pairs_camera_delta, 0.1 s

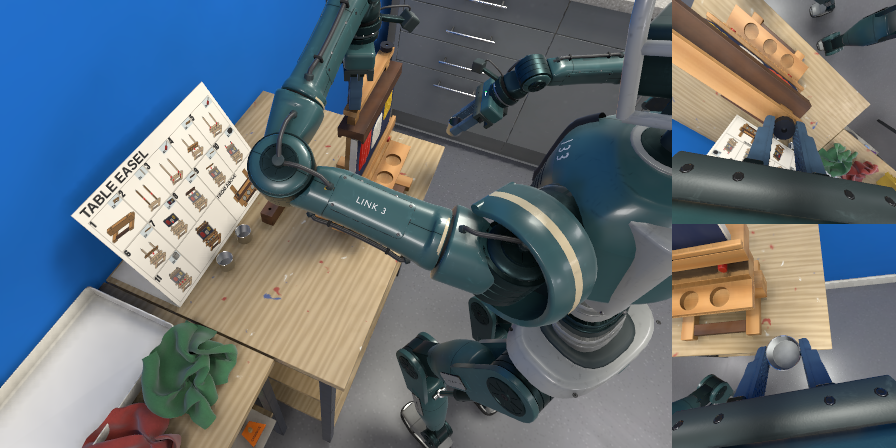R 298 -246 1092, -56 34 75, 26 -79 55, 37. L 33 -228 797, -1 59 81, 3 81 -59, 24. Base. Camera 921, 1 -57 -82

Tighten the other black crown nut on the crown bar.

R: position x=+0 y=+0 z=+0 grip=-6 | L: position x=+0 y=+0 z=+0 rotation rx=+0.2 ry=+11.9 rz=+16.1 grip=-6
